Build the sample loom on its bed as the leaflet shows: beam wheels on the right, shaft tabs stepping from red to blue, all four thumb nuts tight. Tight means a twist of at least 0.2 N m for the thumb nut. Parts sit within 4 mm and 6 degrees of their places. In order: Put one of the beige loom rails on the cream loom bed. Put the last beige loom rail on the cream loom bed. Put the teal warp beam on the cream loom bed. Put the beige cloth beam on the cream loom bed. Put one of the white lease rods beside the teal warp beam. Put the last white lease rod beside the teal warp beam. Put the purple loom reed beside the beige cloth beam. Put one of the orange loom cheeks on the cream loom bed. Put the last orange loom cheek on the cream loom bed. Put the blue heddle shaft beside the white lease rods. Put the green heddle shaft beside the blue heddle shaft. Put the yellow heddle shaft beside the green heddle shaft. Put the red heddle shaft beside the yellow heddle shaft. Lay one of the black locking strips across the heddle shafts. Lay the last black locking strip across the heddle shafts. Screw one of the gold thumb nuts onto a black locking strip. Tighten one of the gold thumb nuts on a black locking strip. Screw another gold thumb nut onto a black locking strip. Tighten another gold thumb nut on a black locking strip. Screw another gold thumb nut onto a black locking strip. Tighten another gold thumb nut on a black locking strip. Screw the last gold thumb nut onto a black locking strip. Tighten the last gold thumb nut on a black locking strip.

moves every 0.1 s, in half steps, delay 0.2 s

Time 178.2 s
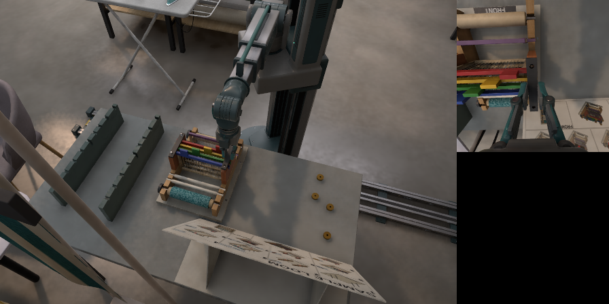C553 R500731421500600499595500468017e507677445

R500512500
R500512500
R500512500
R500512500
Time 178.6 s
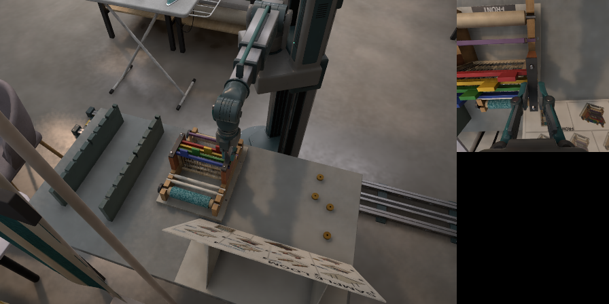C553 R500733421500600499595500468017e507678445

R500500500
hold
hold
hold
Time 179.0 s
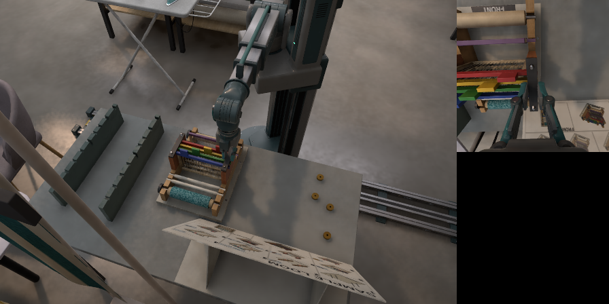C553 R500733421500600500595500468017e507678445

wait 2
R500500500
R500502498
R500502496
R502504496
R504504500
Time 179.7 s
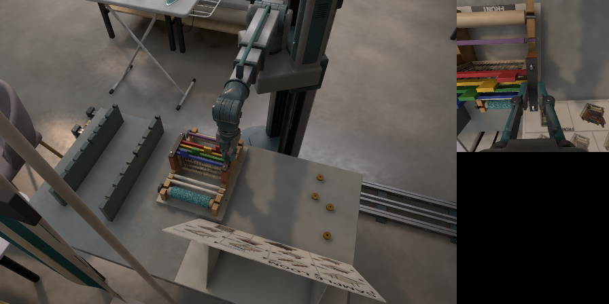C553 R500733421500600499595500468017e507678445

R504504504
R505504506
R501504506
R498504504
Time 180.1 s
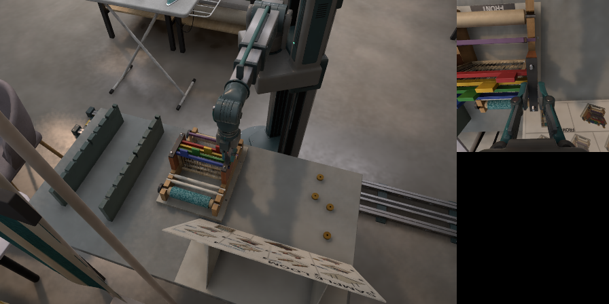C553 R500734421500600499595500468017e508679445

R496502502
R496502500
R498500498
R500502496
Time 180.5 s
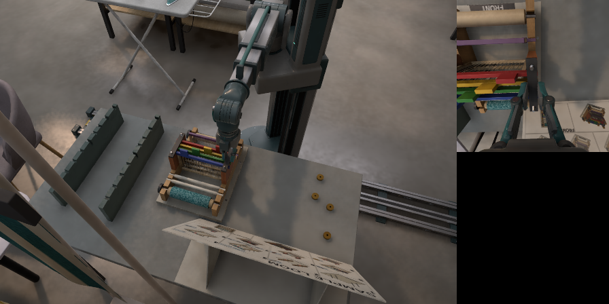C553 R499734421500600499595500468017e507679445

R502502498
R502502502
hold
R502502502
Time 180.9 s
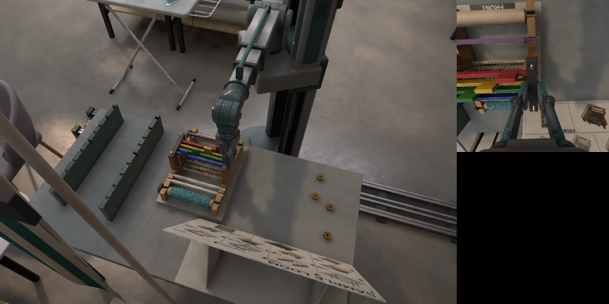C553 R499735421500600500595500468017e507680445

hold
hold
R500502500500500500514
R500502500500500500509
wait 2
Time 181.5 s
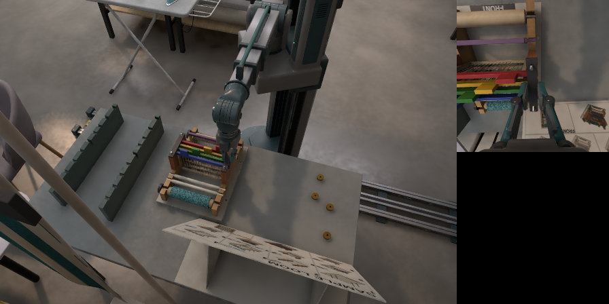C553 R500735421500600500595500468018e507680445

R502492500
R502476502
R516464498500494500500
R543464491500478500500
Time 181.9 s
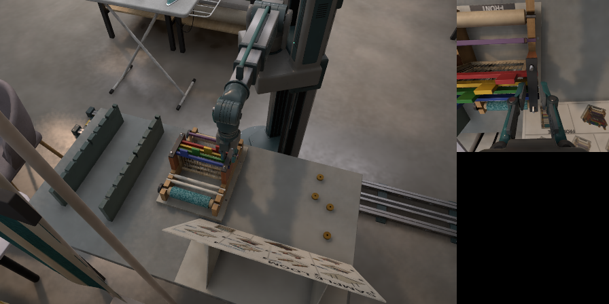C553 R500735421500600500595500468026e507680445

R575476483500462500500
R598494477500450500500
R610510473500444500500
R610520473500442500500
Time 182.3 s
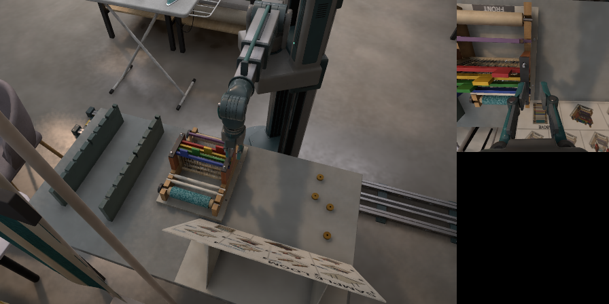C553 R506729420500600500598500478026e513675444

R608524474500440500500
R604526474500440498500
R604530474500438498500
R604536474500438498500
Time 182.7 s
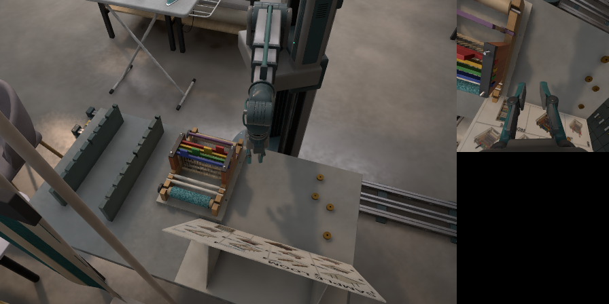C553 R524732415499600500599501512026e528677440

R604542476500438500500
R602546476500440500500
R598550477500440500500
R596554475500440498500
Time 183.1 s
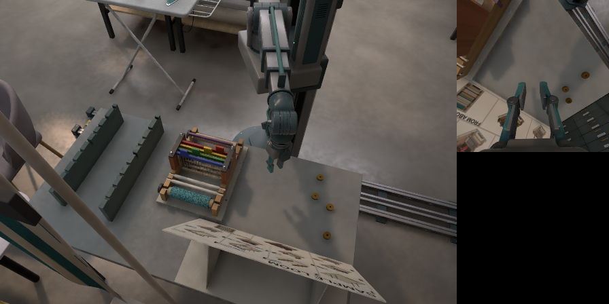C553 R542737411500600500588500547026e543682436

R594558475500438498500
R594562475500438498500
R594562477500440500500
R592562479500446500500
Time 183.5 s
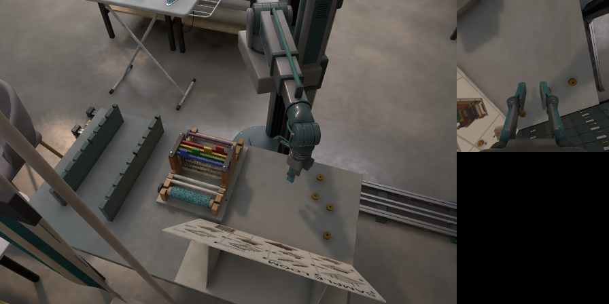C553 R559747406500600500565500576026e558690432

R585556482500458500500
R569548486500474498500
R549536490500486498500
R526524495
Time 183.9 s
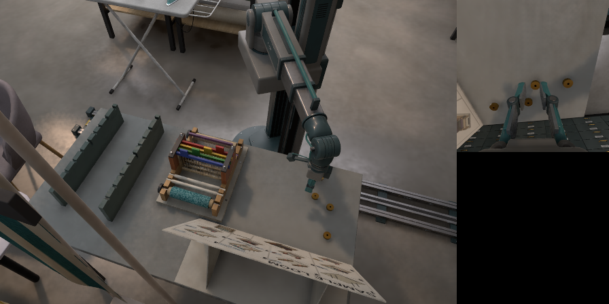C553 R576757403500600500537500593026e571699428

R510512497
hold
R500502500
hold
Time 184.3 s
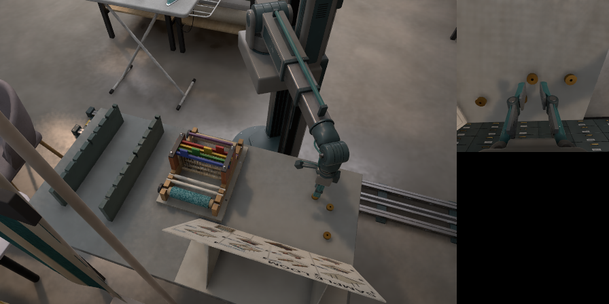C553 R582762401500600500531500595026e577703426

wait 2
R498512500500502500510
R498526500
R498542500
R500550500498500500500
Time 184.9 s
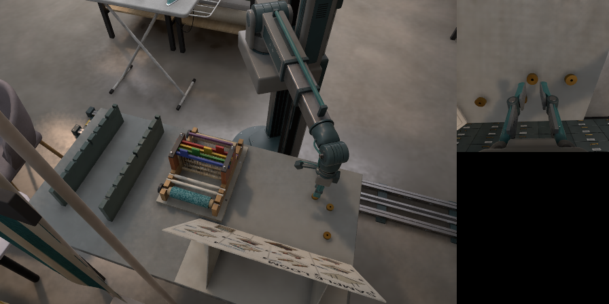C553 R582763401500600500532500595026e577704426

R500544500
R500534502
hold
R500508500
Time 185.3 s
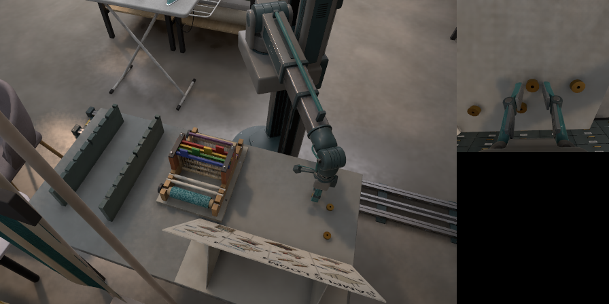C553 R582771401500600499532500595036e576710426

hold
hold
R500500500500500500464
hold
hold
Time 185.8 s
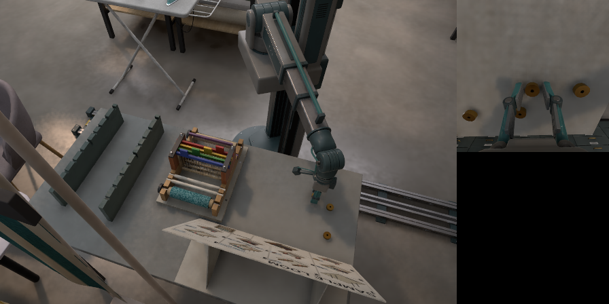C553 R582773401500600499532501595036e576712427

hold
hold
hold
hold
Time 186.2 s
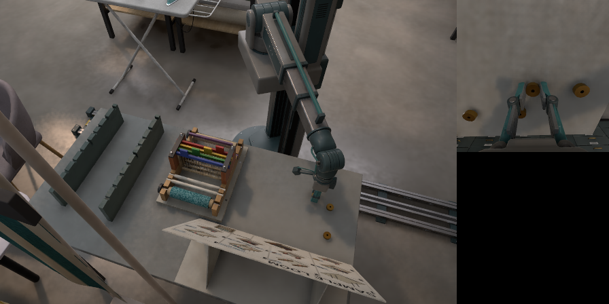C553 R582773402500600499532501595025e576712427

hold
R498490500
R494472501500498500500
R476450503500490500500
R452430505500476500500
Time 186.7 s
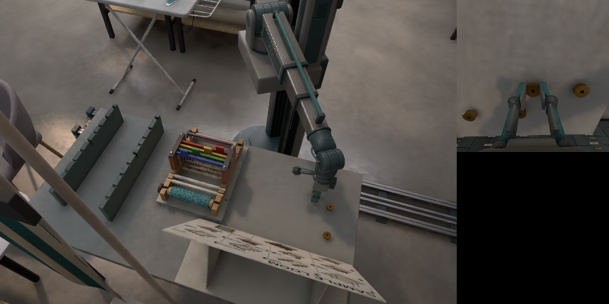C553 R582773402500600499532501595024e576712427

R428422506500464502500
R412418508500456502500
R404422509500454502500
R405426511502450500500
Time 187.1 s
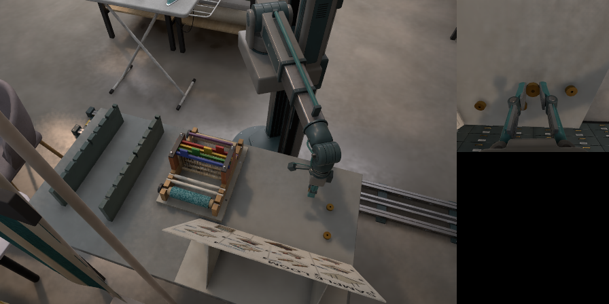C553 R575762402500600499521501598024e571703428

R405430511500450500500
R406436509500448500500
R402440509500448502500
R400444509500448502500
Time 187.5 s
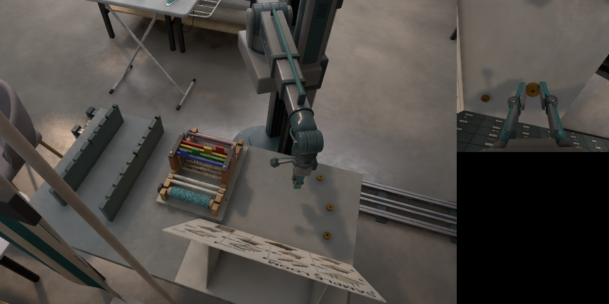C553 R559749404501600500492500600024e556692429

R396446510500448502500
R394450510500448500500
R394454510500448500500
R394460508500448500500
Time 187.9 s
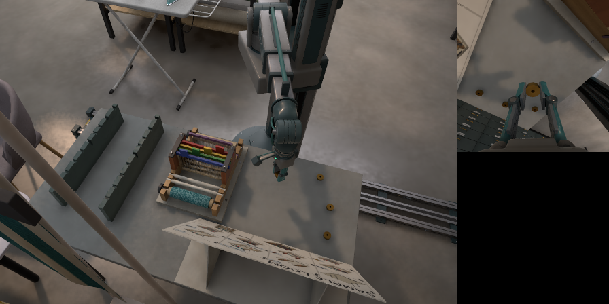C553 R542739405500600499462501592024e542683431

R392464508500448502500
R390468511500448502500
R389472511500450502500
R389474511500454502500
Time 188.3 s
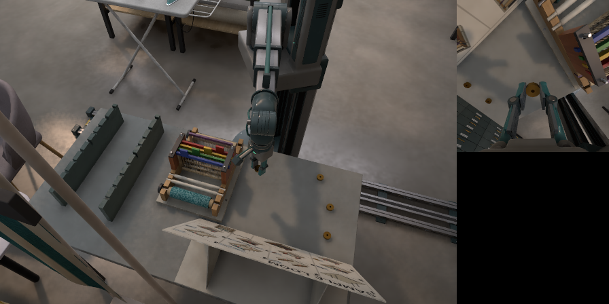C553 R524732407501600500435501576024e526677432

R398480510500466502500
R414484508500480500500
R440490505500490500500
R468496504
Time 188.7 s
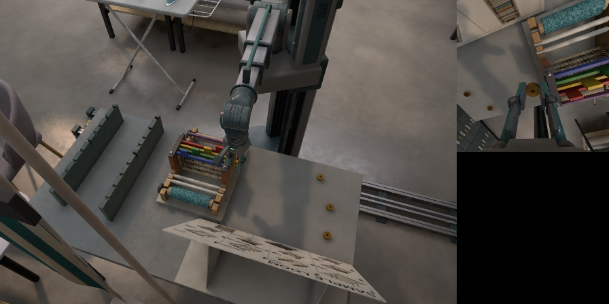C553 R505727408500600500417500556024e510673433

R488502501
R498506500
R500506500
hold
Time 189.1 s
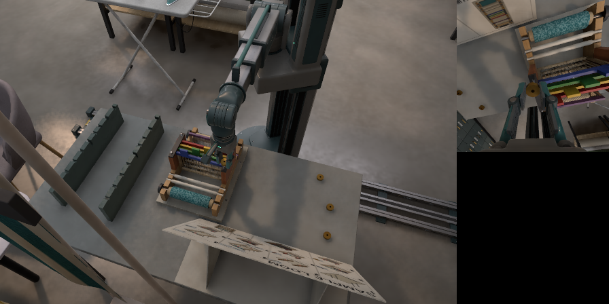C553 R497726409501600500415501552024e504672434

hold
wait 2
R500504500
R500510500502502500500
R500514500
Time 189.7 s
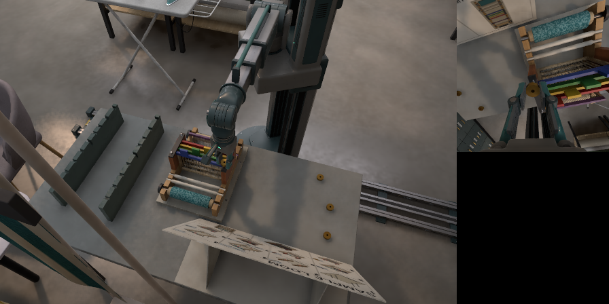C553 R497727409500600500415500552024e504673434

R500514500
R500514500
R500512500
R500512500
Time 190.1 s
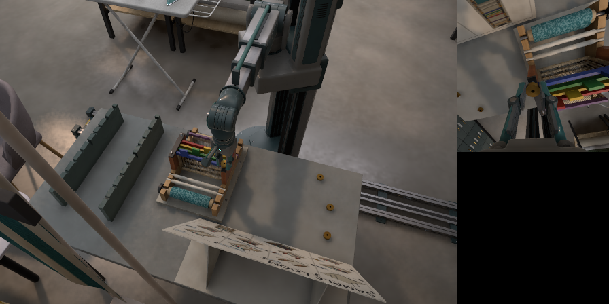C553 R497729409500600501415500553024e504674433

R500510500
R500510500
R500508500
R500510500
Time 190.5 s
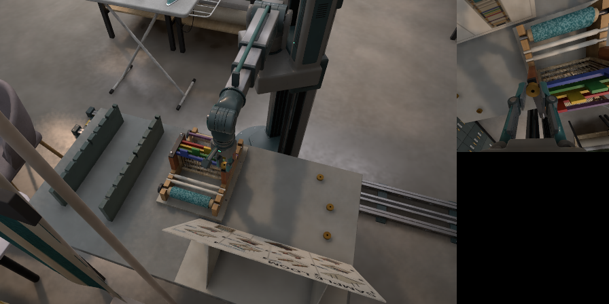C553 R497731409500600501415500553024e504676433

R500510500
hold
R500500500
hold
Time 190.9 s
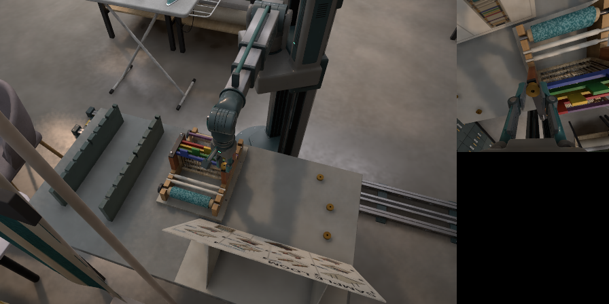C553 R497732409500600500415500553024e504677433

hold
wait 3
R500500500500550500500
R500500500500598500500
R500500500500636500500
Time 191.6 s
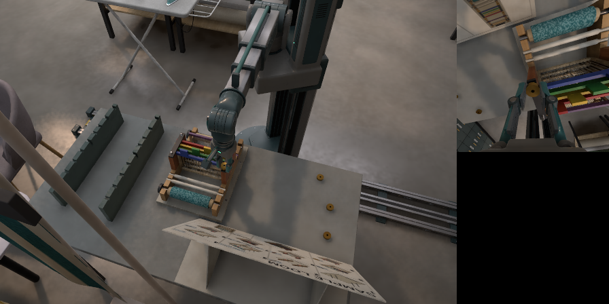C553 R497732409500600500415500553024e504677433

R500500500500646500500
R500500500500650500500
R500500500500650500500
R500500500500650500500
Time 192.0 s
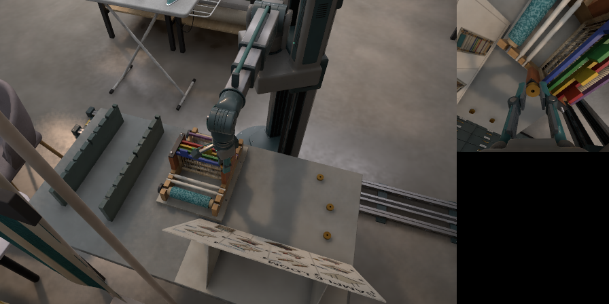C553 R497732409501600500466500594024e504677433

R500500500500650500500
R500500500500650500500
R500500500500650500500
R500500500500650500500
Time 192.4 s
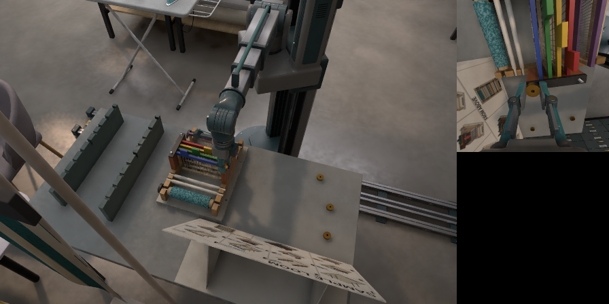C553 R496732409500600500552500585024e504677434

R500500500500650500500
R500500500500650500500
R500500500500650500500
R500500498500650500500
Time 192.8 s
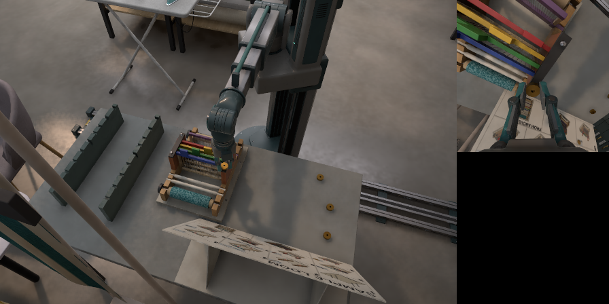C553 R496732410500600499599500513024e504677434

R500500500500650500500
R500502498500650500500
R500502498500650500500
R498502500500652500500
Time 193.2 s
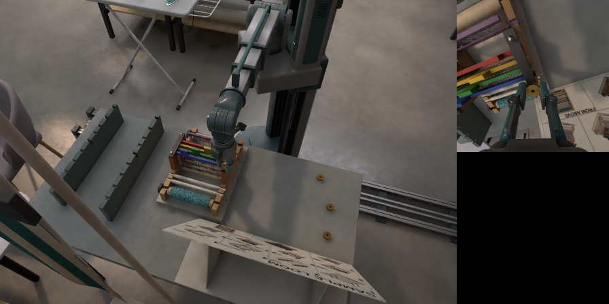C553 R496732411500600500572500431024e504677434

R498500500500652500500
R498500500500650500500
R498500500500650500500
R498500500500650500500
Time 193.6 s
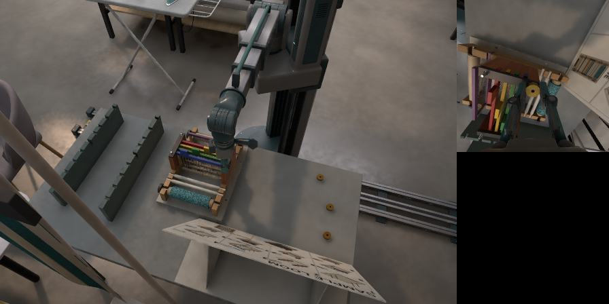C553 R497732411500600500491500400024e504677434

R500500500500650500500
R500500500500650500500
R500500500500642500500
R500500500500602500500
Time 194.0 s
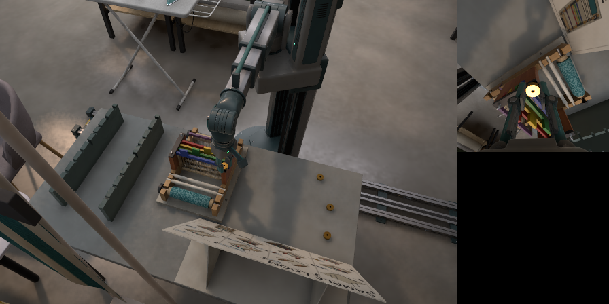C553 R497732410500600501417500444024e504677434

R500500500500554500500
hold
hold
hold
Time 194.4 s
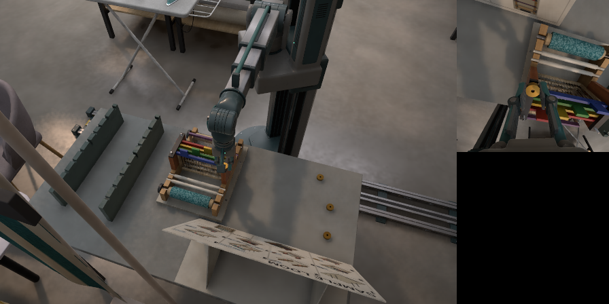C553 R497732410500600501400500506024e504677433

hold
R500500502500450500514
R500500502500400500507
R498500502500364500500
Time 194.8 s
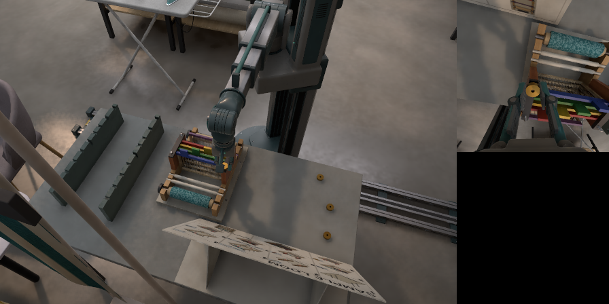C553 R497732410500600501400500507024e504677433

R498500502500354500500
R498500500500350500500
R500500500500348500500
R500500500500348500500
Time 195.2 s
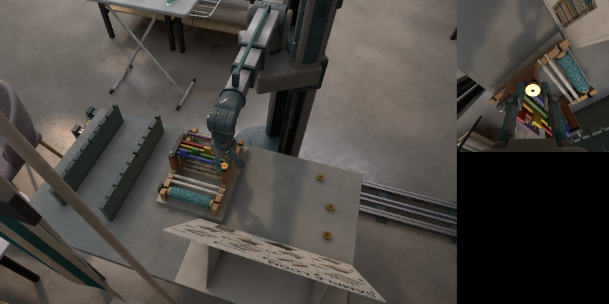C553 R497732411500600500424500435031e504677434

R500500500500350500500
R500498498500350500500
R500498498500350500500
R500498500500348500500
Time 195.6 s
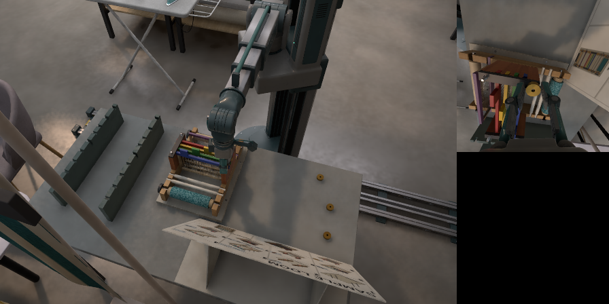C553 R496732411499600500503500400031e504677434

R500500500500348500500
R500500500500348500500
R500500500500350500500
R500500500500350500500
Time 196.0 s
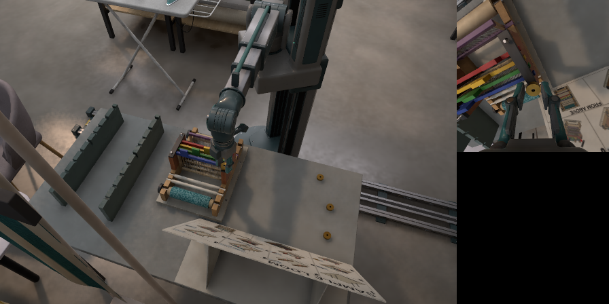C553 R496732410500600499580500440031e504677434

R502500500500350500500
R502500500500348500500
R502500500500348500500
R500500500500348502500
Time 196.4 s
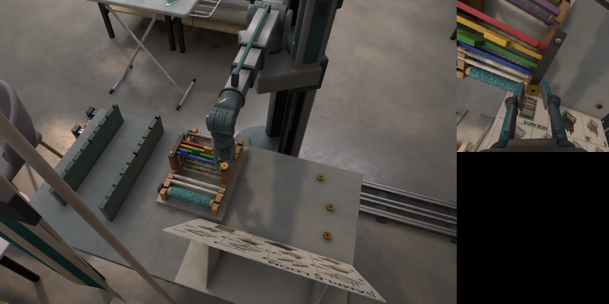C553 R496732410500600499597500525031e503677434

R498500500500350502500
R498500500500350500500
R500500500500350500500
R500500500500348500500
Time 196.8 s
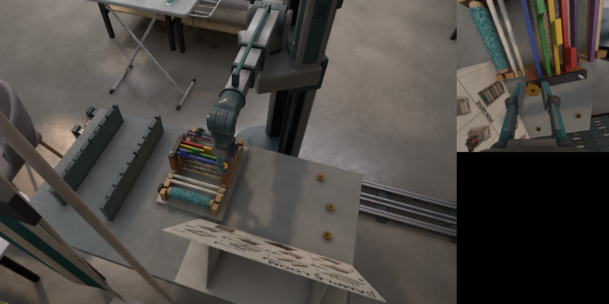C553 R496732409500600500540500591031e504677434

R500500500500348500500
R500498500500348500500
R500498500500358500500
R502500500500400500500
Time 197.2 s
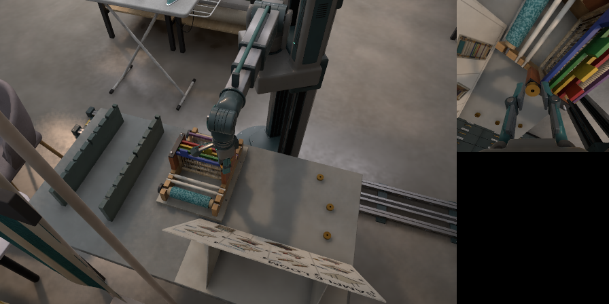C553 R497732409500600500453500588031e504677434

R502500500500446500500
hold
hold
hold
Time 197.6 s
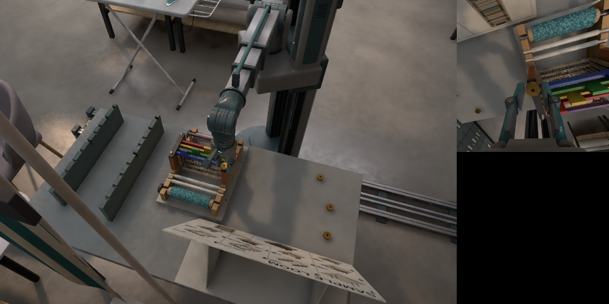C553 R497732409500600500414500551031e504677433

hold
R500500500500550500469
R500500500500600500500
R500500500500638500500
R500500500500648500500
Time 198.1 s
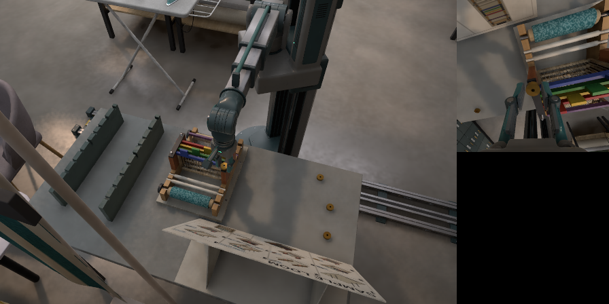C553 R497732409500600500417500555031e504677434

R500502500500650500500
R500502500500652500500
R500502500500652500500
R500502500500652500500
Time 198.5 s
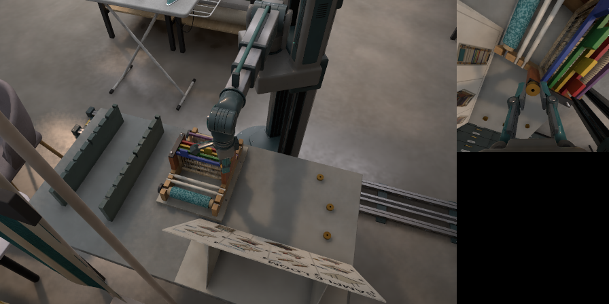C553 R497732409500600500485500599025e504677433

R500502500500650500500
R500502500500650500500
R500502500500650500500
R500502500500652500500
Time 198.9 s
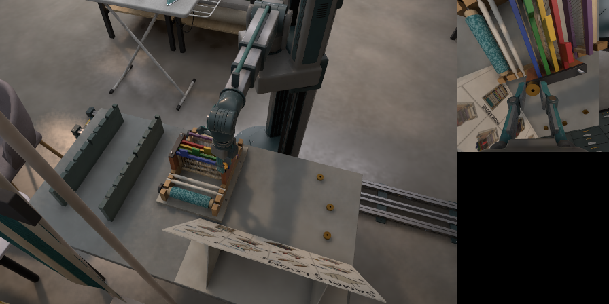C553 R496732409500600500568500573025e504677434

R500502500500652500500
R500502500500652500500
R500502500500652500500
R500502500500652500500
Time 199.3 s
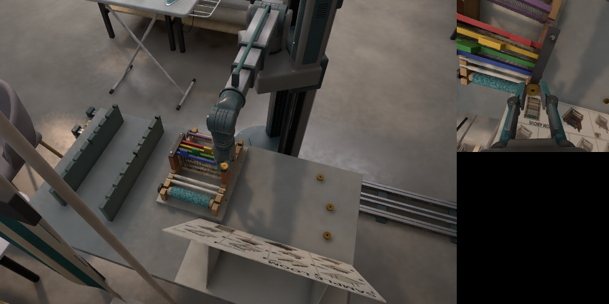C553 R496732410500600499600500492025e504677434

R500502502500650500500
R502502502500650500500
R502500502500650500500
R502500502500652500500
